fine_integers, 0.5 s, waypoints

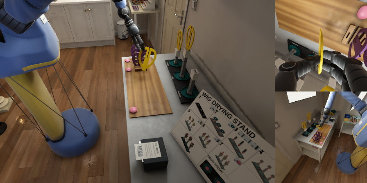R 727 -240 1040, 35 -33 -87, 9 94 -32, 0, tips 0 -11 176, 15 10 178, -15 10 178. Base. Camera 335 -1175 1556, 25 69 -68, 93 -37 -2
72744,-23961,104037,333,27268,-4780,0,0,-1064,17586,1517,1049,17767,-1517,1035,17759,0,0,0

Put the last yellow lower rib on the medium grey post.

76172,-30344,106855,-4778,31158,-1706,0,0,1412,16176,1517,-998,16811,-1517,-1017,16802,-1,-2,2
